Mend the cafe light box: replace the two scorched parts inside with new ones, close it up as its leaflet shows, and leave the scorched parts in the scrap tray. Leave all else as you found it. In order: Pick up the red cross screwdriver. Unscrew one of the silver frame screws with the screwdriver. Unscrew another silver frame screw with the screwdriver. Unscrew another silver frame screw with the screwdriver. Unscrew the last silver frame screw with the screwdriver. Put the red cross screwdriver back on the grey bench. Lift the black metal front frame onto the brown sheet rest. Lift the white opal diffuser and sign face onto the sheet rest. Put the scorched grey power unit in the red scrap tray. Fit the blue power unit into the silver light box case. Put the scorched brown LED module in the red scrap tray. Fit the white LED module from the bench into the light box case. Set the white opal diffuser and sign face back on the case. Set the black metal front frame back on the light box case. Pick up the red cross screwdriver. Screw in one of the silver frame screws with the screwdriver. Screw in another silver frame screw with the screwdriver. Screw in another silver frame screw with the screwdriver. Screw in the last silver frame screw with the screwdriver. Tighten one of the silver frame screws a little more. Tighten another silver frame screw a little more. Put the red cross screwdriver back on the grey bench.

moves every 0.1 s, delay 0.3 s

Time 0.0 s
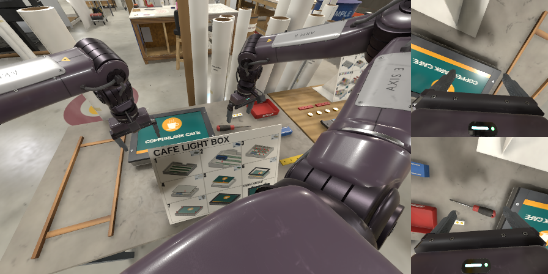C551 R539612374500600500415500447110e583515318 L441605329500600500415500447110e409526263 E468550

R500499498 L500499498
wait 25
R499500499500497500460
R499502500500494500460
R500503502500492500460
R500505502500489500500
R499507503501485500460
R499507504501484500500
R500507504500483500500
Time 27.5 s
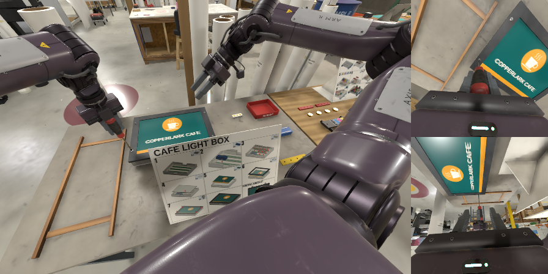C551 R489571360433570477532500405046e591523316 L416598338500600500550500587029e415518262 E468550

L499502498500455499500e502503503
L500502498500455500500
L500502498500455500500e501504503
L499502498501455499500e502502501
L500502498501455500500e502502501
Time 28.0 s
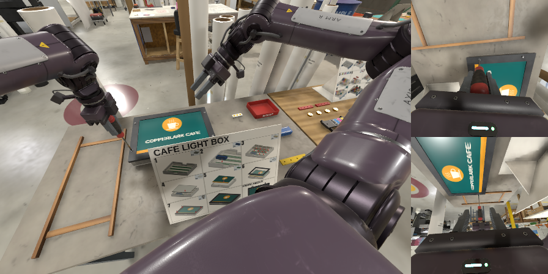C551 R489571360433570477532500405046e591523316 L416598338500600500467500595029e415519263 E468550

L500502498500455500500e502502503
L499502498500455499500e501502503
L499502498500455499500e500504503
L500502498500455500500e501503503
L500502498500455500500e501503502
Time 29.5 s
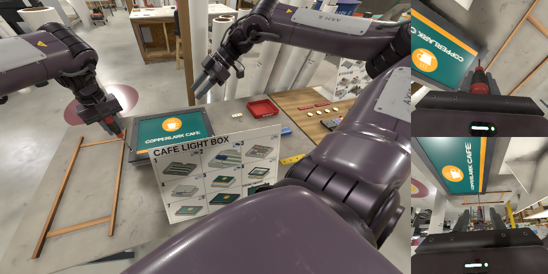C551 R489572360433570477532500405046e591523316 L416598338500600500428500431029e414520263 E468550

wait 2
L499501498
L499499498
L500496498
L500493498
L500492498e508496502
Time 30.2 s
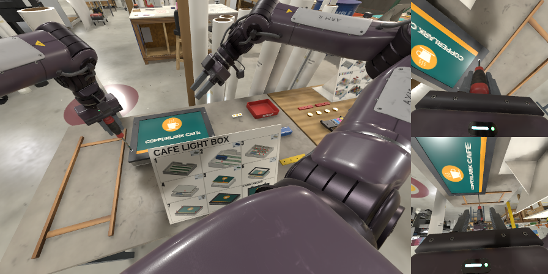C551 R489572360433570477532500405046e591523316 L416598338500600500429500429029e413520262 E468550

L500493498500501500500
L500496497500504500500e508495502
L500499498500509500500
L499500498500517500500
L499500498500524500500
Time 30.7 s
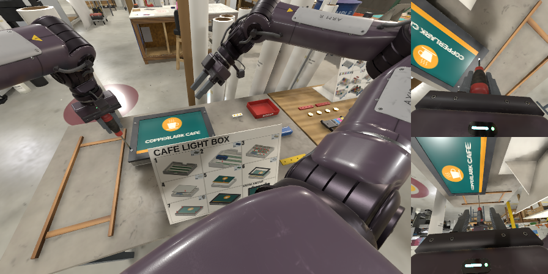C551 R490571360433570477532500405046e591523316 L416595338500600500427500431029e415516261 E468550

L500499498500531500500
L500499498500538500500
L500499498500545500500
L500499498500549500500
L500499498501551500500e504499502
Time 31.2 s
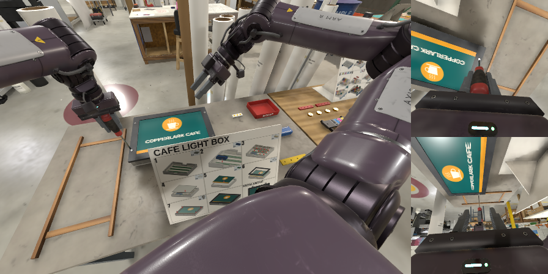C551 R490571360433570477532500405046e592523316 L416595338500600500405500468029e418514261 E468550

L499500498501551500500e501503503
L499500498500551500500e502503504
L500499499500551500500e504504505
L501499499500551500500e503504505
L501499498500551501500e503503504
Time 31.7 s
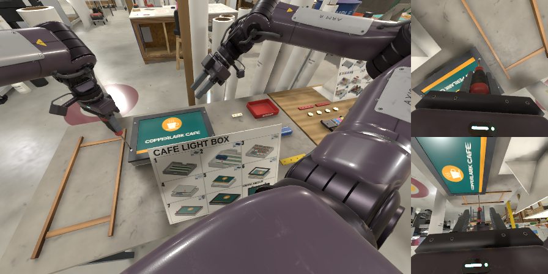C551 R489571360433570477532500405046e591523316 L415595338500600500419500558029e419512260 E468550

L500499498501552501500e503503503
L500500498500552500500e503503503
L500499498500551500500e503502504
L500499498500551500500e503502503
L500500498500551500500e502503503
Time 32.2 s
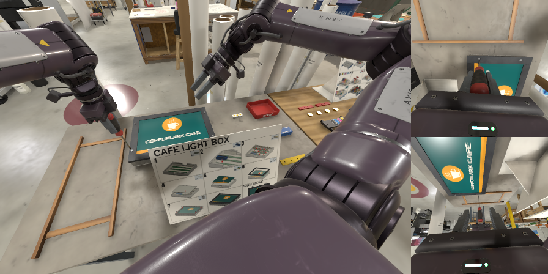C551 R490571360433570477532500405046e591523316 L416595338500600500503500600029e419512261 E468550

L500499498500552500500e502503503
L500499497500552500500e502502502
L500499497500551500500e502502502
L500499497500551500500e502502502
L500500497500550500500e502502502
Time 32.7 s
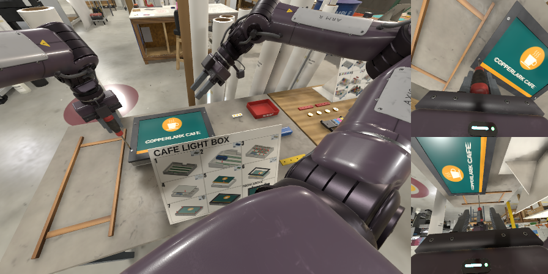C551 R490571360433570477532500405046e591523316 L416595338500600500585500553029e419512260 E468550

L499500497500547500500e501503502
L499499497500542500500
L500499497500535499500e502502503
L500499498500528500500e501505504
L500499498500520500500
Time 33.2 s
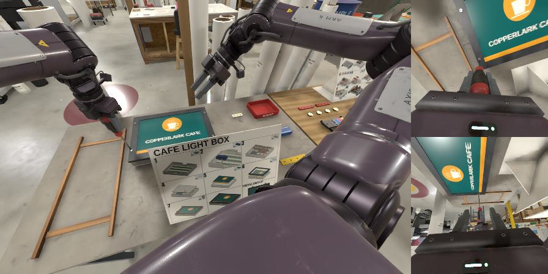C551 R490571360433570477532500405046e591523316 L416595338500600500593500464029e419511260 E468550

L500499498500512500500
L500499498500506500500e501504503
hold
hold
hold
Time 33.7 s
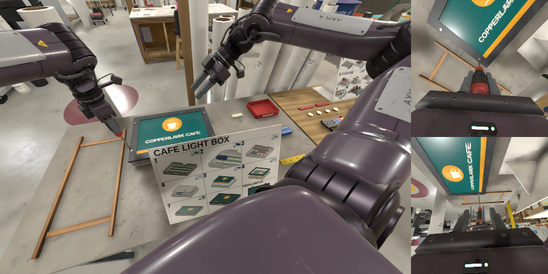C551 R490571360433570477532500405046e591523316 L416595338500600500571500430029e419512260 E468550

L500501498
L500503498
L500505497
L500506497
L500504498
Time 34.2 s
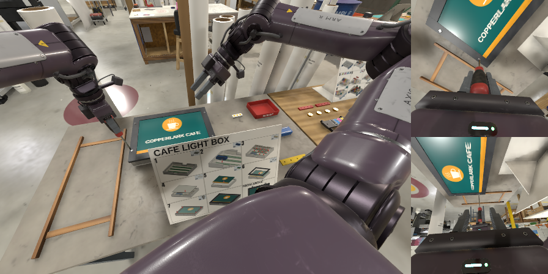C551 R490572360433570477532500405046e591523316 L416596338500600500571500429029e418513260 E468550

L500503498500499500500
L500502498500496500500
L500502498500491500500
L499502498500483499500
L499502498500476499500
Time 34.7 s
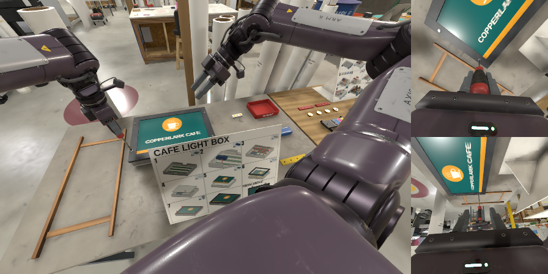C551 R489571360433570477532500405046e591523316 L416598338500600500574500432029e417514261 E468550

L499502498500468500500
L500502498500461500500
L499502498500455500500e499509504
L499502498500450500500e501505503
L499502498500448500500e502504503
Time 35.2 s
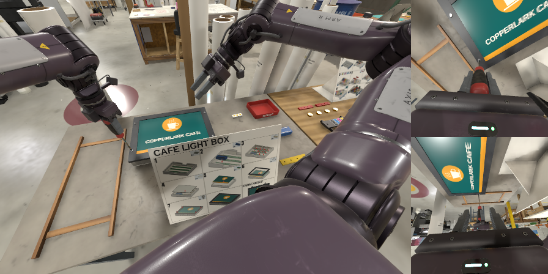C551 R489572360433570477532500405046e591523316 L416598338500600500597500475029e415517262 E468550

L499502498500448500500e503504504
L499502498500448500500e503503504
L500501498500448500500e503502504
L500501498500448500500e503503504
L500501498500448500500e503504504
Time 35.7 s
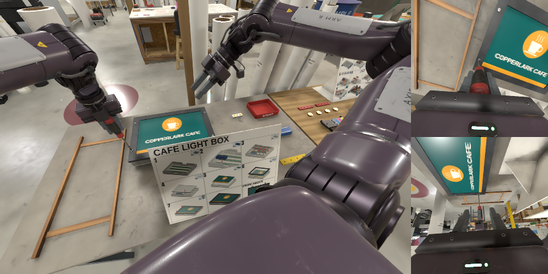C551 R489571360433570477532500405046e591523316 L416598338500600500576499565029e415517262 E468550

L500501498500448500500e503503503
L499501498500448500500e503502503
L499501498500448500500e502503503
L499501498500448500500e502504503
L499501498500448500500e502503503
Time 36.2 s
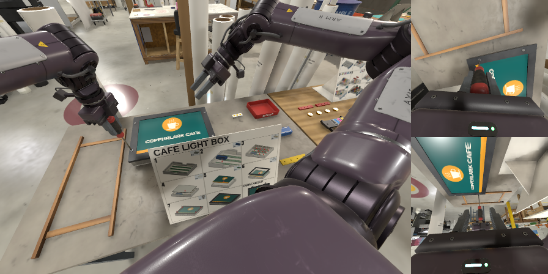C551 R489571360433570477532500405046e591523316 L416598338500600500479500598029e415518262 E468550

L499501497500447500500e502502502
L499501497500447500500e502503502
L499501498500448500500e502503503
L500501498500448500500e503502503
L500501497500449500500e503502502
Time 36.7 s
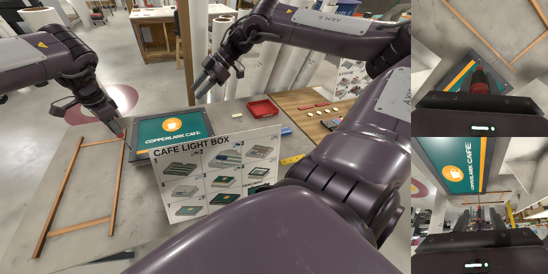C551 R489571360433570477532500405046e591523316 L415598338500600500407500536029e415518262 E468550

L500501497500453500500e501504502
L500501498500458500500e501504503
L500501498500465500500e502503503
L500501498500472500500
L500501498500481500500
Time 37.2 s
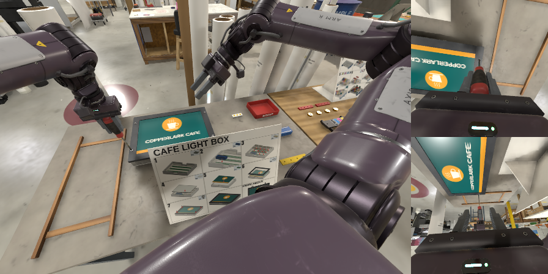C551 R489571360433570477532500405046e591523316 L416598338500600500410500457029e415518262 E468550

L499501498500488500500
L499501498500494500500
hold
hold
L499499498
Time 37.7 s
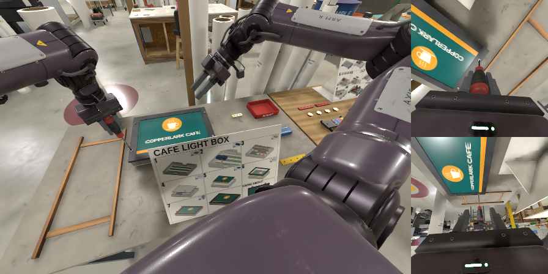C551 R489571360433570477532500405046e591523316 L416598338500600500429500429029e414519263 E468550

L499497498
L499494497501500500500
L500492497501501500500
L500494497500505500500
L500498497500509500500
L500500498500516500500
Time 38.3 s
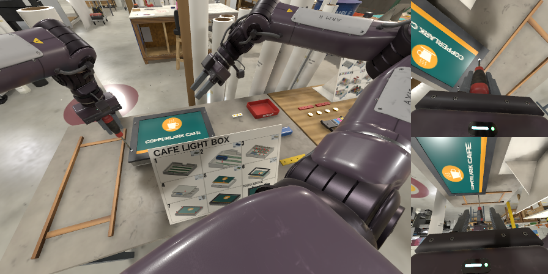C551 R490571360433570477532500405046e592523316 L416596338500600500428500430029e414518262 E468550

L500500499500524500500e508496502
L500499499500532500500
L500499498500538500500
L500499498501545500500
L500499498501549500500
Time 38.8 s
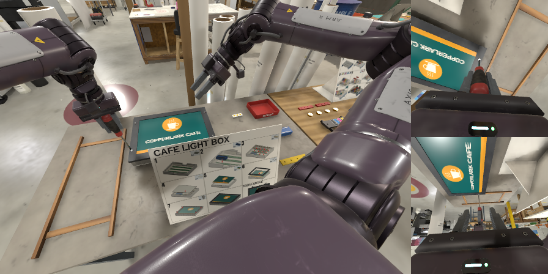C551 R490571360433570477532500405046e591523316 L416596338500600500405500468029e416516261 E468550

L499499498500550500500e507498502
L500499498500551501500e506501504
L501499499500552500500e504503504
L500499499500552500500e504503504
L500500498500551500500e503502503
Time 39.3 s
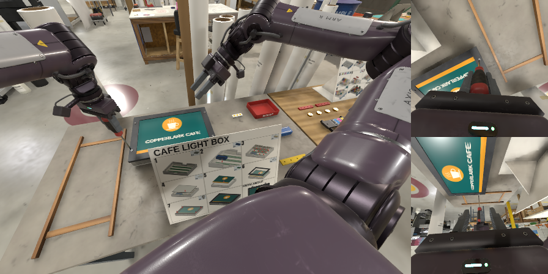C551 R490571360433570477532500405046e591523316 L416595338500600500413500549029e418512260 E468550

L500500498500551500500e502503503
L500499498501551500500e502503503
L500499498501551500500e502503503
L500499497500552500500e503502503
L501499497500551500500e503502504
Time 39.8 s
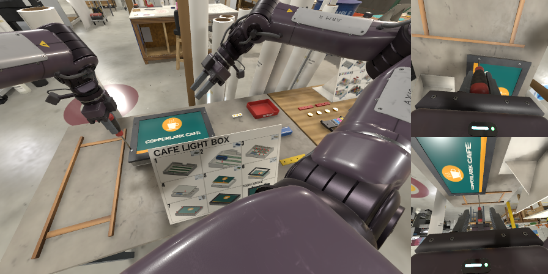C551 R490571360433570477532500405046e591523316 L416595338500600501503499600029e419512261 E468550

L501500498500551500500e503502503
L500500498501552500500e502502503
L499499497501552500500e501503503
L499499497500551500500e502503503
L500499497500551500500e503503504
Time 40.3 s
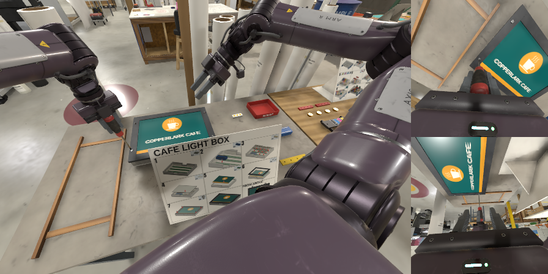C551 R490571360433570477532500405046e591523316 L416596338501600500579500561029e419512260 E468550

L501499498500551500500e503502503
L500500498500547500500e502502503
L499499497500542500500e501503503
L499500497500535500500
L500500497501527500500e502502502
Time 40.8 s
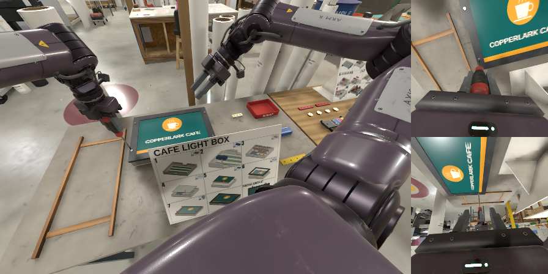C551 R490572360433570477532500405046e591523316 L416596338500600500593500463029e418513260 E468550

L500499497500519500500
L500498498500513500500e502504504
hold
L500500498500502500500
hold
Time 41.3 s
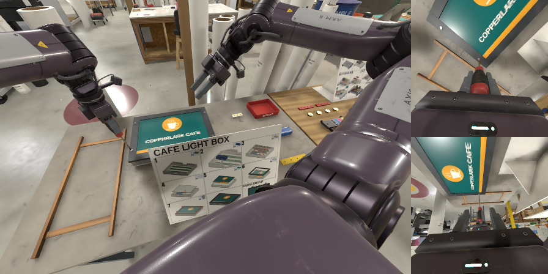C551 R490571360433570477532500405046e591523316 L416596338500600500571500430029e418512260 E468550

hold
L500501497
L500503497
L499504497
L499504498
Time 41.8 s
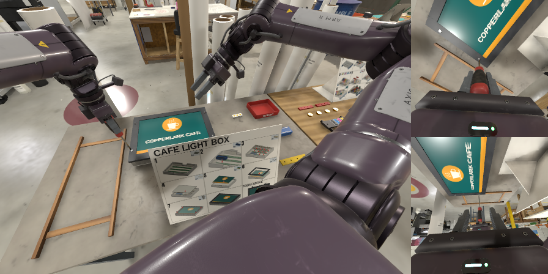C551 R490572360433570477532500405046e591523316 L416596338500600500570500429029e418513260 E468550

L499503498
L499502498500499500500
L500502498500495500500
L500502498500490500500
L500502498500484500500
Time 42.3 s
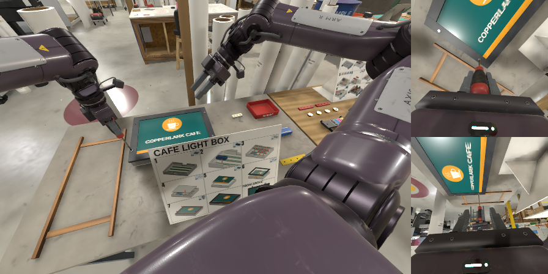C551 R489572360433570477532500405046e591523316 L416598338500600500571500429029e417513260 E468550

L500502498500477500500
L500502498500468500500
L500502498500460500500
L499502498500454499500e500509505
L499502498500450499500e502505504
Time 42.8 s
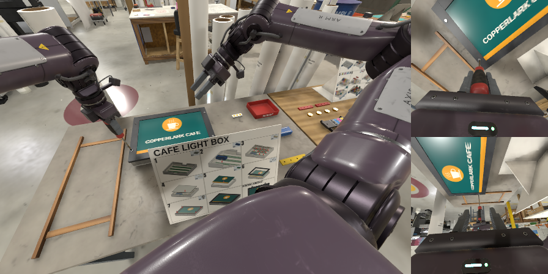C551 R489572360433570477532500405046e591523316 L416598338500600500592500460029e416516261 E468550

L500502498500449500500e503504504
L500502498500448500500e503504504
L500502498500448500500e503503504
L500502498500448499500e503503504
L499502498500448499500e503504504
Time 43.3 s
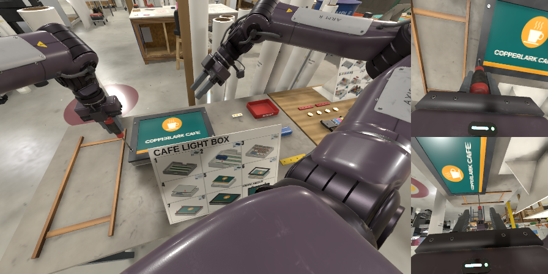C551 R489571360433570477532500405046e591523316 L416597338500600501587500549029e415517262 E468550

L499502498500448499500e503504504
L500502498500448500500e503503504
L500502498499448500500e503503504
L499502498500448500500e502504504
L499502498500448500500e502504503
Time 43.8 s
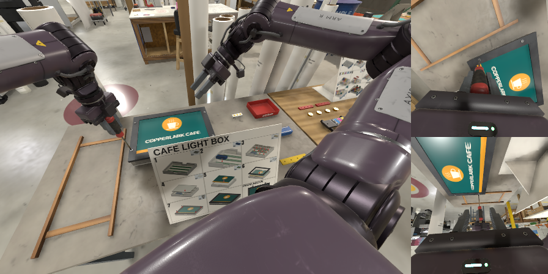C551 R489571360433570477532500405046e591523316 L416597338500600501508499600029e415517262 E468550

L499502497500448500500e502503503
L500502497500447500500e502502503
L500502497500448500500e501503503
L500502497500448499500e501504503
L499502497500448499500e502503503
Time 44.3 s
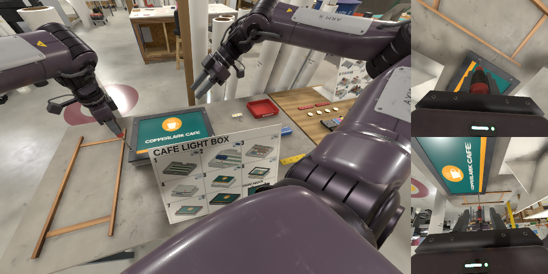C551 R489571360433570477532500405046e591523316 L416597338500600501416499554029e415517262 E468550

L500502497500449500500e503502503
L500502497500452500500e502503504
L499502498500457499500e502504504
L499502498500464499500
L500502498500472500500e502505504
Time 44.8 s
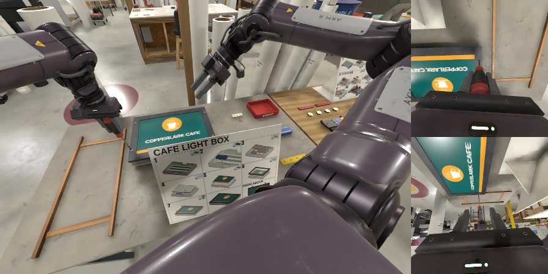C551 R489571360433570477532500405046e591523316 L416597338499600501404500472029e414517261 E468550

L500502498500480500500
L499502498500487500500
L499502498500493500500
hold
hold
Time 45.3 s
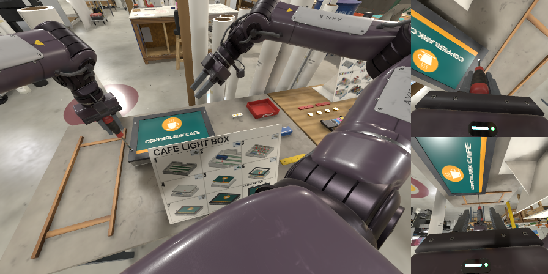C551 R489571360433570477532500405046e591523316 L416597338500600500428500430029e414518262 E468550

L500500498
L500497497
L500494497
L500492498
L501495498500504500500
L500498498500510500500
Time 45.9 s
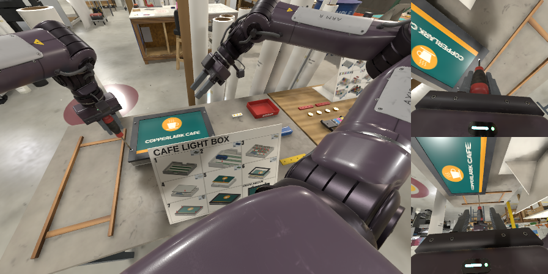C551 R490571360433570477532500405046e591523316 L416596337500600500429500429029e414518261 E468550

L500499498500517500500
L500499498500523500500
L500499498500531500500
L500499498500539500500e508492500
L500500498500545500500
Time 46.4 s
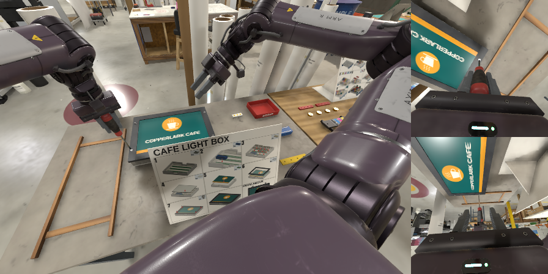C551 R490571360433570477532500405046e591523316 L416595338500600500414500449029e416516261 E468550

L499499498501549500500
L499500498501550500500e504499501
L499499498500551500500e504502503
L500500498500551501500e504504504
L500499499501551501500e503503504
